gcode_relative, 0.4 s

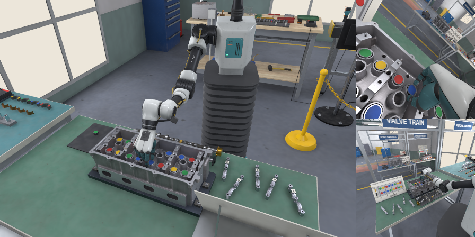R 679 -331 131, 1 0 -100, 99 -14 0, 17, tips 16 24 124, 16 68 125, 6 45 62, -10 43 56, -22 42 51. Base. Camera 1386 -73 853, -81 -15 -57, -17 99 -3

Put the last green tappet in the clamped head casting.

G91 G1 X-4.7 Y-6.8 Z38.6 A-0.3 B0.2 C-0.2 S24.0
M100 (thumb) -0.6 -2.0 0.0
M100 (index) -0.5 2.9 -0.1
M100 (middle) 0.0 -1.8 9.3
M100 (ring) 0.2 -1.9 7.2
M100 (little) 0.8 -3.6 5.6
